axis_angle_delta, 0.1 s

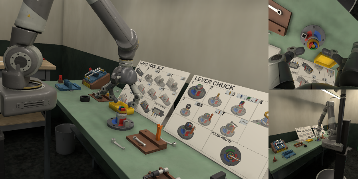R 409 -206 106, 9 6 -99, -32 95 3, 53, tips 0 -39 162, 30 125 157, 0 37 164, -30 125 157. Base. Camera -191 -857 390, 69 68 -24, 72 -69 12

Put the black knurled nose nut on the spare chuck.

position: 0.0 0.0 0.0; gripper: 13.1; thumb: 0.0 -4.4 1.6; index: 0.0 0.0 0.0; middle: 0.0 4.7 1.5; ring: 0.0 -0.1 0.1
base: 0.0 0.0 0.0
